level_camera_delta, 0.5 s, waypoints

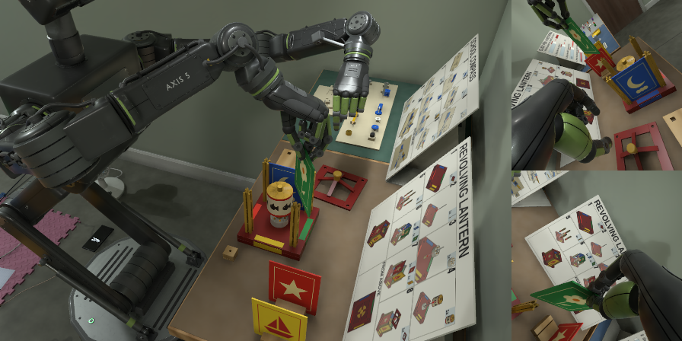R 78 457 579, 8 97 -24, 100 -7 3, 0, tips 15 40 125, 24 51 126, 6 54 125, -10 43 56, -22 42 51. L 184 559 826, -7 98 -20, 31 21 93, 22, tips 15 -21 124, 15 -73 125, 7 -43 74, -10 -40 66, -22 -39 59. Base. Camera 1540, -2 65 76, 100 2 0

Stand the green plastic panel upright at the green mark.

R511511570499569500501t504515495i499497498m500496498r500500500l501500501 L500500500500500500499t500500500i500500500m500500500r500500500l500501501 B500500500
